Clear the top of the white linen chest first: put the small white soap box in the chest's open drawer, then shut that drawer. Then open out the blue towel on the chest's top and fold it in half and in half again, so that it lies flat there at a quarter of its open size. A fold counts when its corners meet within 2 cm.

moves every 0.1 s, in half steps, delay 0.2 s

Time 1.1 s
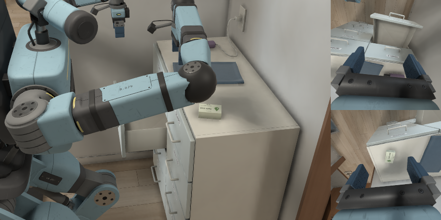C534 R518654563500600500482500598094e523623464 L455672658500600500482500598094e368658695

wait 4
L502502500
L502504498498500500500
L502504498
L502504500498500498500e502508498
L504504499498500498500e504510499
L504504497498498498500e502508500
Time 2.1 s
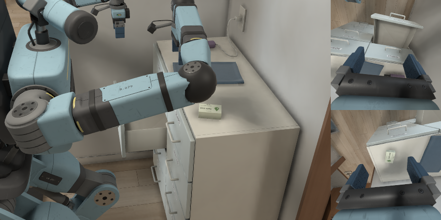C534 R518654563500600500482500598094e523623464 L455672657500600499482501598094e368659695

L503506495496498499500e502510500
L505506495496500499500e504508499
L506508497496500499500e504508499
L506508497496500499500e504510499
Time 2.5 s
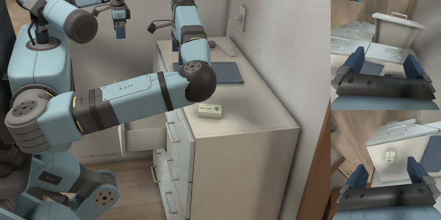C534 R518655563500600500482500598094e523623464 L456674657501600496481504598094e369661695

L505510495496500499500e506512499
L509508494496500499500e508512501
L509508492494500499500e508514501
L509508492494500499500e506516501
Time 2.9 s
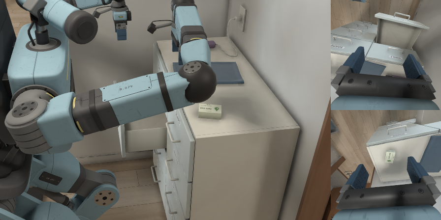C534 R518654563500600500482500598094e523623464 L457675656502600494481507598094e370663695

L509510492496500499500e508514501
L510510490496500499500e510512500
L512510488493500497500e508514501
L514510487493500497500e512516500
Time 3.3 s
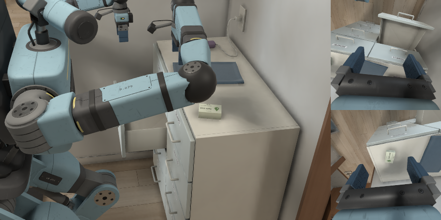C534 R518654563500600500482500598094e523623464 L460678654503599489481511598094e372666695

L514512487494502499500e513518502
L516510487494502499500e516514501
L516510485494502499500e516516501
L515510483493502497500e520516498
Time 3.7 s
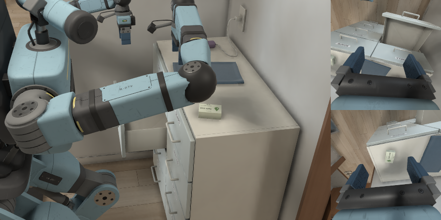C534 R518655563500600500482500598094e523623464 L463680651504599484482516597094e375670696

L517510481493502497500e518516501
L519510480494504499500e523514502
L519508480494504499500e523510502
L518508478494504499500e523512502
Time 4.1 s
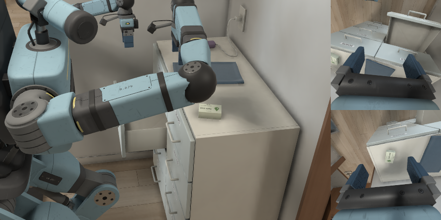C534 R518655563500600500482500598094e523623464 L466682647505598480484521597094e380672696

L518508476494504499500e525510502
L520506476496504499500e529510501
L522506476496504499500e531510501
L522504476496504499500e533510500
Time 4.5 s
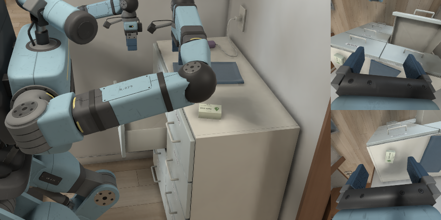C534 R518654563500600500482500598094e523623464 L471684642504597475487525596094e386674696

L520504476496506499500e531506501
L520504474496506499500e529498503
L520504474498506498500e529494503
L520502474e531492503
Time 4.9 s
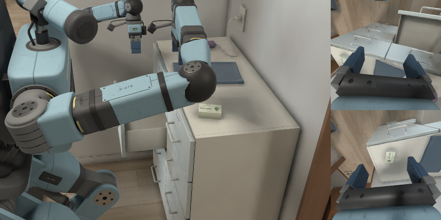C534 R518655563500600500482500598094e523623464 L475685637504596472492528596094e393675697

L520502474500504500500e533492502
L518502476500506500500e531488503
L518500476500506500500e531484503
L516500477500506500500e527484503
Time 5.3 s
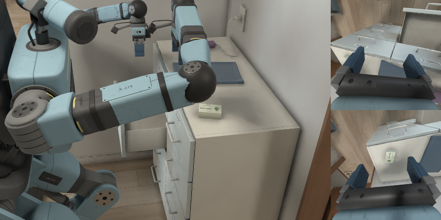C534 R518654563500600500482500598094e523623464 L480686631503596472495528596094e400673697

L516500479500506500500e529484501
L515500481502504500500e527480501
L515500481504504499500e529476501
L513500481504504499500e525478502
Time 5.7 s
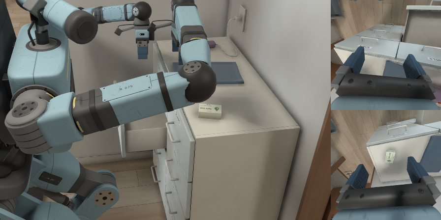C534 R518654563500600500482500598094e523623464 L483686626502596472500528596094e407669697

L512500486504504499500e524472500
L512500488504502501500e521472502
L512498490504502501500e522472500
L510498490504502501500e518470501
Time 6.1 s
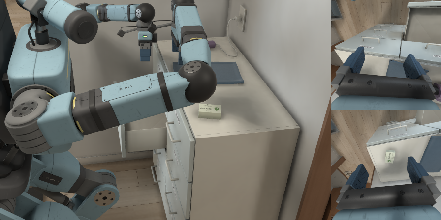C534 R518655563500600500482500598094e523623464 L486686622501597476502524597094e413664697

L509500492506502499500e516470499
L507500495506502499500e514470499
L508500497506500501500e514468499
L508498499506500501500e512470500
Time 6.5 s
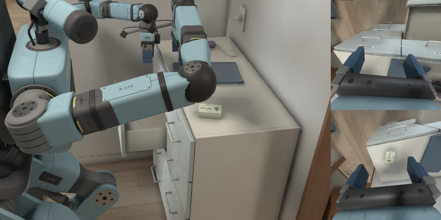C534 R518654563500600500482500598094e523623464 L488686620500598480504520598094e416657697

L506498501506500501500e510466500
Re500500500 L505498503506500501500e508470499
L505498505506498501500e506470497
L505498505508498499500e506468497
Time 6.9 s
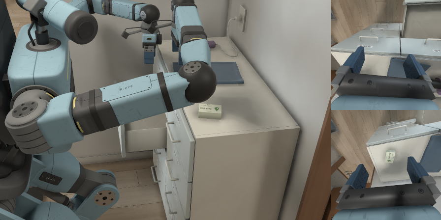C534 R518655563500600500482500598094e523623464 L490686620499599484503516599094e419650697

L505498505508498499500e506470497
L503498508506498501500e504472497
L504498509504498501500e500474498
L504498509506498499500e500476498
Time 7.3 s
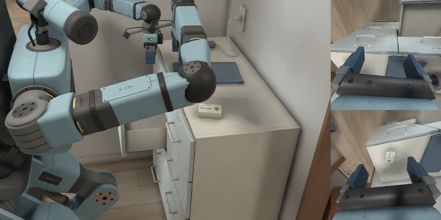C534 R518654563500600500482500598094e523623464 L491685622500599490502510599094e420644697

L502498510506498499500e498478498
L502498510504498501500e498476498
L502498510504498501500e498478498
L501498508506496499500e498480498
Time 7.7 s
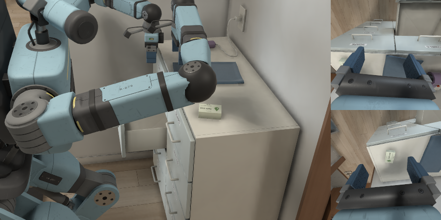C534 R518654563500600500482500598094e523623464 L491685624500600494500506600094e419638696

L499498508e497482496
L499496508504498499500e496484499
L502498510e496486499
L501498508502498502500e498488498
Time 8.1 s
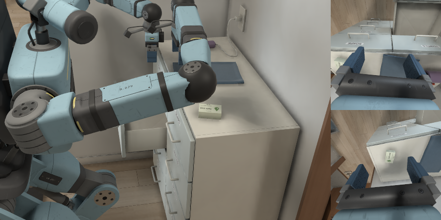C534 R518654563500600500482500598094e523623464 L492684626500600497498503600094e419634696

L501498506502498502500e500488498
L501498506504498499500e500490498
Le500492498
L499500504
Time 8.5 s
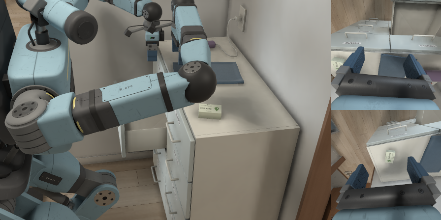C534 R518654563500600500482500598094e523623464 L492684627500600499497501600094e418632695

hold
hold
hold
R494504454 L532504466500502500500
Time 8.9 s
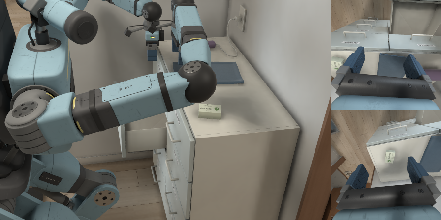C534 R518654563500600500482500598094e523623464 L492684628500600500496500600094e418632695

R488510411 L567508433500504500500e601462463
R492514388 L580508414502504502500e617460450
R490512388 L578508417500506500500e612472445
R485510395 L575508423500506498500e603480443
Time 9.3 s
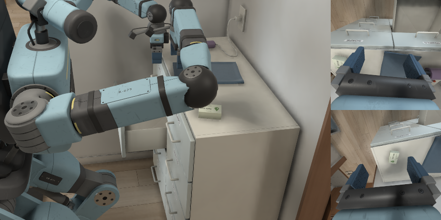C534 R516656550500600500482500598094e523624449 L501685619500600500498500600094e435626689

R485510397 L575510423500504498500e598486437
R487512393 L577510419500506500500e595492432
R486512391 L579508419500506500500e591498429
R487512393 L577508421500506498500e582498426
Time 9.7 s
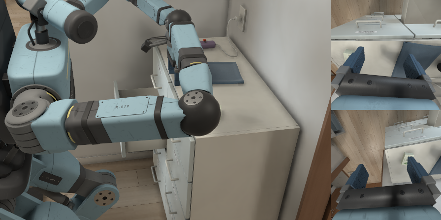C534 R513658527500600500482500598094e520628425 L518687601500600500502500600094e458622675

R485512393 L575510423498506498500e577502423
R487512393 L577514423500506500500e573508422
R487512393 L575520423500506500500e570516418
R487512393 L568542429e561528424
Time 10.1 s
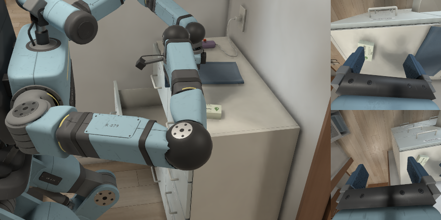C534 R510661504500600501482500598094e511632402 L535689584499600500507500600094e476623658

R487510395 L557556443500504498500e549536436
R487510395 L533540468e528524462
R485510395 L511514492
R483510395
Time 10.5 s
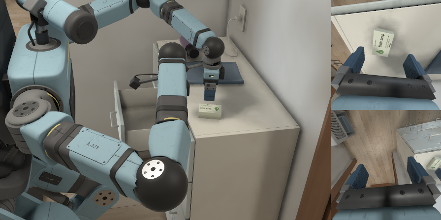C534 R508663480500600500482500598094e495638380 L549698570499600501511500599094e486629644

R486510403
R493508440
R498502480
hold
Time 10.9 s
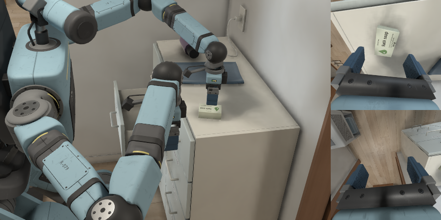C534 R505666459500600501482499598094e477643365 L549699570500600501511499599094e486629644

hold
L500532498500500500493
L498562498
L498566500
